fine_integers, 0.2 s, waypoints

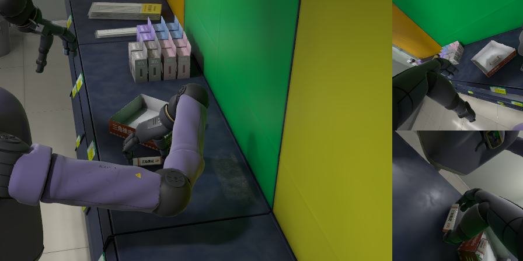R 451 -271 22, 13 13 -98, -55 83 4, 64, tips 16 1 106, 26 80 107, 7 80 107. L 412 -40 232, 0 0 -100, -100 0 0, 83, tips 17 11 104, 26 -92 107, 7 -92 107. Camera -531 -979 923, 71 42 -56, 52 -85 3
45123,-27080,2150,-8524,28574,1271,6366,1627,104,10615,2632,8031,10680,718,8029,10680,41236,-4025,23218,22220,-22203,-52,8260,1675,1077,10425,2632,-9176,10656,718,-9176,10656

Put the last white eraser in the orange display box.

46415,-26391,6773,-7039,28987,1213,4873,1707,921,10668,2632,7326,10681,718,7892,10683,41237,-4026,23221,22225,-22203,-24,8260,1674,1076,10425,2632,-9175,10657,718,-9174,10657
